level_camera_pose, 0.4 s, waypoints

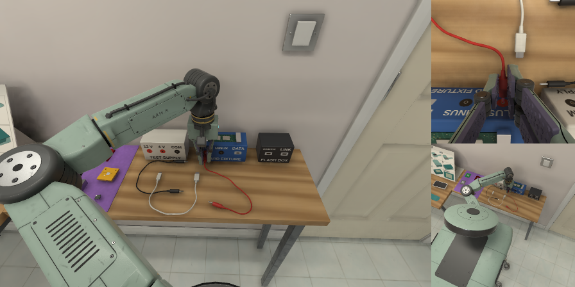R -35 458 456, 0 100 0, -100 0 3, 10. Base. Head 0 41. Camera 516, 0 66 75, 100 0 0
R491615364500600500400500503010 B500500500 E500500

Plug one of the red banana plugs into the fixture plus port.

R492615365500600500400500502000
